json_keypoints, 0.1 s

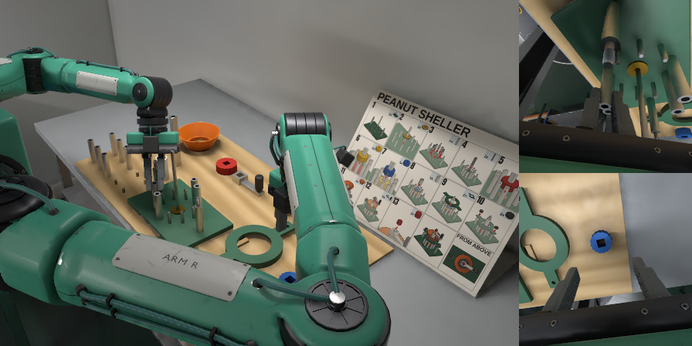R 483 -381 150, 0 0 -100, -17 -98 0, 70. L 458 3 97, -32 -31 -90, 70 -72 0, 15. Camera -71 -777 723, 63 55 -54, 66 -75 1
{"right": {"points": [483.5, -381.9, 269.9, 491.0, -337.2, 150.0, 475.3, -425.8, 149.8]}, "left": {"points": [496.2, 39.5, 204.9, 470.2, -9.8, 97.2, 445.8, 15.2, 97.3]}}

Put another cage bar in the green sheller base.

{"right": {"points": [483.7, -381.7, 269.8, 491.2, -337.1, 149.8, 475.5, -425.7, 149.7]}, "left": {"points": [496.3, 39.8, 200.3, 469.4, -8.3, 92.6, 447.6, 14.0, 92.6]}}
